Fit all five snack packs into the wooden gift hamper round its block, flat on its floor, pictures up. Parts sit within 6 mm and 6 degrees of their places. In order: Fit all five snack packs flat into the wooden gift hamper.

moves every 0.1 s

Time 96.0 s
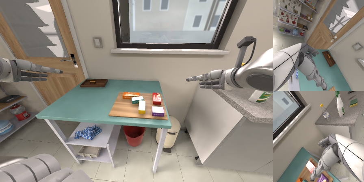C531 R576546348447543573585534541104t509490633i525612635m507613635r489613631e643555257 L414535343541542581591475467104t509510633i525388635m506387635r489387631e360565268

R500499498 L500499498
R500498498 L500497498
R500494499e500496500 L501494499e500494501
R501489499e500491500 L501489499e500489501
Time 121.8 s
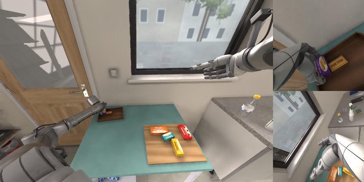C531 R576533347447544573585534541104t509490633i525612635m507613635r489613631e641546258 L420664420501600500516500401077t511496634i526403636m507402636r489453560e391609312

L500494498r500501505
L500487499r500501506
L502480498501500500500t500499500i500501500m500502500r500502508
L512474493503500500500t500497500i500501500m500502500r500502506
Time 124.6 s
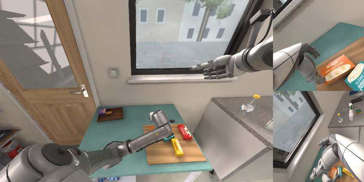C531 R575534347447544573585534541104t509490633i525612635m507613635r489613631e640546258 L542651369500600503507503400077t511495634i526402636m507402636r489456571e470642310

L528506488496501500500
L518508492
L509508496
L503504498500500500500
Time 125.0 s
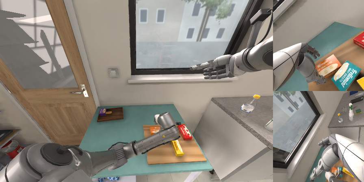C531 R575533347447543573585534541104t509490633i525612635m507613635r489613631e640546258 L549655366500600500506500400077t511495634i526402636m507402636r489456571e477641309

L499501499
hold
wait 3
L498499500
L498500500
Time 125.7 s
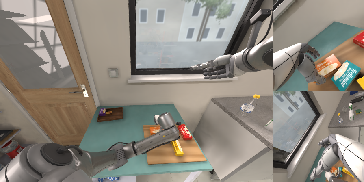C531 R575533347447543573585534541104t509490633i525612635m507613635r489613631e640546258 L549655366500600500506500400077t511495634i526402636m507402636r489456571e477641309

L498500500
hold
hold
hold
L499504499
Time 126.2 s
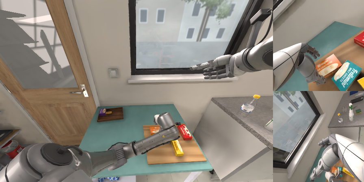C531 R575533347447543573585534541104t509490633i525612635m507613635r489613631e640546258 L549655366500600500506500400077t511495634i526402636m507402636r489456571e477641309

L498509499499500499500
L498512499
L498513500t500499500m500502500
L499512500t501496500i500504500m500505500
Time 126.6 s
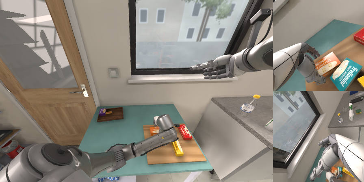C531 R575533347447543573585534541104t509490633i525612635m507613635r489613631e640546258 L549660366500600499506499400077t511495634i526402636m507402636r489456571e476643307

L499509499t501493500i500507500m500508500
L499506499t502490500i500510500m500510500
L498503499t502490500i500510500m500505500
L498501500t501497500i500504500m500505500
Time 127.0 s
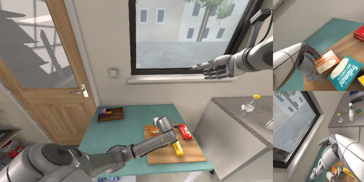C531 R575533347447543573585534541104t509490633i525612635m507613635r489613631e640546258 L548664366500600499506499400057t513486634i526413636m507412636r489456571e475644306

L499500500t500502500m500504500
Lt500495499i500503499m500503499r500500499
Lt501487498i499506499m500505498r500500497
L499499499t501481498i499508499m500507498
L499497499t501483498r500500497
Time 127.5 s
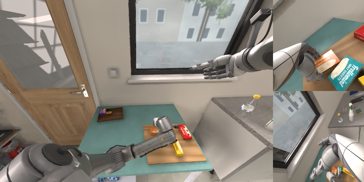C531 R575533347447543573585534541104t509490633i525612635m507613635r489613631e640546258 L548664366500600499506499400054t513484634i525414635m507414635r489456569e475644306

L499494499t501482498i499510499m500509498r500500497
L499490500t501483498m500510498r500500497e502496506
L499484500t501483498r500500497e503495508
L499479500t501484498i500509499m500509499r500499497e505494508
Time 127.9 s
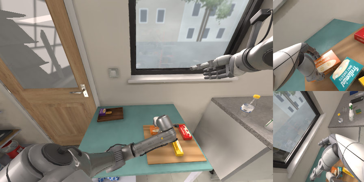C531 R575534347447543573585534541104t509490633i525612635m507613635r489613631e640546258 L548660367500600499506499400053t513484634i525415635m507415635r489456565e475643307

L500479500t501484498i500508499m500508499r500499497
L500481499t501485498m499507499r500499497
L499488499t500486498i499507499
Lt500487499m499506499r500499498
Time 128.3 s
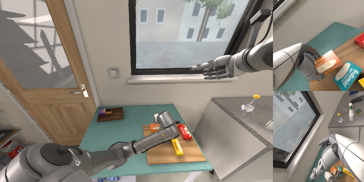C531 R575534347447543573585534541104t509490633i525612635m507613635r489613631e640546258 L548653367500600499506499400053t513484634i526415635m507415635r489455561e477641309

Lt500487499i499506500
Lt500487499m500506499r499498499
L498498500t500486498
L492496504t500487498
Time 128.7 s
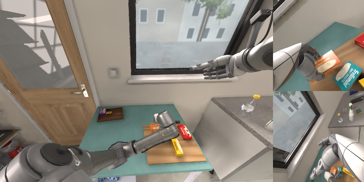C531 R575534347447543573585534541104t509490633i525612635m507613635r489613631e640546258 L548653367500600499506499400054t513485634i525415636m507415636r489453560e477641309

L483493509500502500500t500488499
L473492516500508500500t500488499
L466492521501513500500t500488499i500506499e462497515
L462494522501517500500t500488499
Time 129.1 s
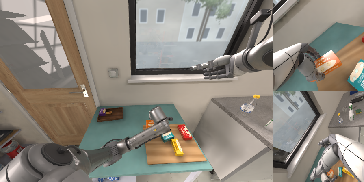C531 R575534347447543573584534541104t509490633i525612635m507613635r489613631e640546258 L538650373500600500495500400054t513485634i526415636m507415636r488453560e466641313

L463496521500519501500t500488499
L464498521500519501500t500487498
L465498521501519500500t500487498
L463500522501519500500t500487498
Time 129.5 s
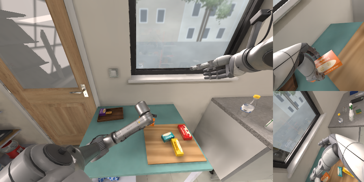C531 R575534347447543573585534541104t509490633i525612635m507613635r489613631e641546258 L525650382499600500471500404054t513485634i526415636m507415636r488453560e447638317

L463500522501519500500t500487498i499506499
L462500522500519500500t500487498
L462500521500519500500t500487498
L462500520501519499500t500486498i500507499
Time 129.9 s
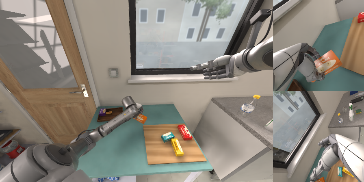C531 R575534347447544573585534541104t509490633i525612635m507613635r489613631e641546258 L507650393498600502441500419054t513485634i526415635m507415636r488453560e428631320

L463500520501518499500t500486498
L463500520501518500500t500486498m500507498
L463500520501519500500t500486498
L463500520501519500500t500486499
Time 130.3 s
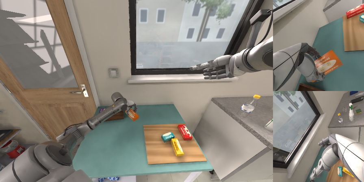C531 R575534347447544573585534541104t509490633i525612635m507613635r489613631e641546258 L491651402499600504421501439053t513485634i526415635m507415635r488453560e414620323

L463499521500519500500t500486499
L464497521500519499500t500485499
L464497521501518499500t500485498
L464498521501518500500t500485498
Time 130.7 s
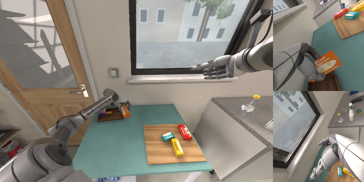C531 R575534347447544573585534541104t509490633i525612635m507613635r489613631e641546258 L476651411501600505407502464053t513485634i526415635m507415635r488453560e407609327

L465501520501517500500t500486498m500506499
L470506517501513500500t500486498
L475511513500507500500t500487498
L485513507500503501500t500487498i499506500
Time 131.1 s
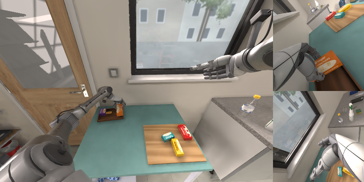C531 R575534347447544573585534541104t509490633i525612635m507613635r489613631e641546258 L462654419502600505402503482053t513485634i526415635m507415635r488453560e409604332

L494510503t500486498
L498505500t500486499
Lt500486498
Lt500487498
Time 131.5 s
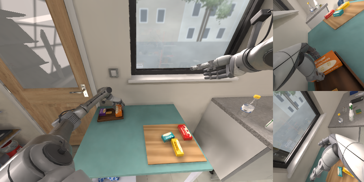C531 R575534347447544573585534541104t509490633i525612635m507613635r489613631e641546258 L460657420502600505401502483054t513485634i526415636m507415635r488453560e410604333

Lt500487498
Lt500487499
Lt500487499
L502498498t501487499
L502498497t501487498
